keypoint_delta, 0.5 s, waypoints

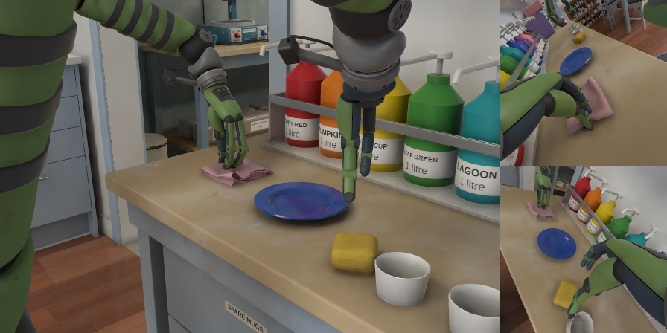R 132 248 652, 0 100 0, 29 0 96, 84, tips 15 -8 143, 23 91 144, 6 91 144. L -55 357 1046, 2 100 -2, -62 3 79, 12, tips 14 -26 146, 23 -53 144, 6 -53 144. Camera 1234, 0 33 94, 100 1 0

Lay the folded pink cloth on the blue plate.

R500500500499500496501500505t500499500i500500500m499500500 L505502493507499491492500510t501494500i500510500m500510500
